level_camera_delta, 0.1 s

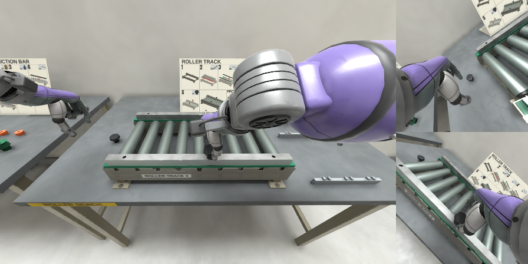R 33 257 246, -1 100 0, -28 -1 96, 19, tips 11 23 124, 16 69 125, 7 45 63, -10 43 56. L -358 236 325, 0 100 0, 1 0 -100, 33, tips 15 -13 124, 15 -80 126, 6 -43 74, -10 -40 66. Base. Head 0 39. Camera 1203, 0 63 78, 100 0 0

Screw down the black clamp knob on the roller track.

R501501500500503500485t514541482i505461482m500500500r500500500 L500500500500500500501t500501500i500500500m500499499r500500500 B500500500
